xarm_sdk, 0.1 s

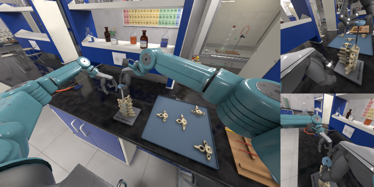R 442 276 246, -38 34 -86, 70 71 -3, 18, tips 17 24 106, 17 69 108, 6 44 67. L 501 401 143, -27 -38 -88, -82 58 0, 28, tips 15 -17 124, 15 -77 125, 6 -43 74. Base. Head 23 40. Camera 129 34 526, 71 30 -64, 40 -92 0
right.set_servo_cartesian([442.4, 275.9, 246.4, -177.9, -30.2, 134.2])
right.set_gripper_position(157)
right.move_thumb(16.5, 23.5, 106.2)
right.move_index(17.0, 69.0, 107.8)
right.move_middle(6.3, 43.7, 66.6)
left.set_servo_cartesian([501.2, 400.8, 143.0, 179.8, -28.1, -125.2])
left.set_gripper_position(251)
left.move_thumb(15.0, -16.7, 124.4)
left.move_index(15.2, -76.7, 125.5)
left.move_middle(6.0, -43.2, 74.0)
base.move(0.0, 0.0, 0.0)
head.move(23.3, 39.7)

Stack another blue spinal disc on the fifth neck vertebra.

right.set_servo_cartesian([442.0, 275.7, 240.8, -178.0, -30.2, 134.2])
right.set_gripper_position(139)
right.move_thumb(16.4, 24.5, 105.5)
right.move_index(17.2, 65.7, 106.6)
right.move_middle(6.3, 43.7, 66.7)
left.set_gripper_position(249)
left.move_thumb(15.6, -16.9, 124.4)
left.move_index(15.3, -76.0, 125.5)
left.move_middle(5.7, -43.5, 73.8)
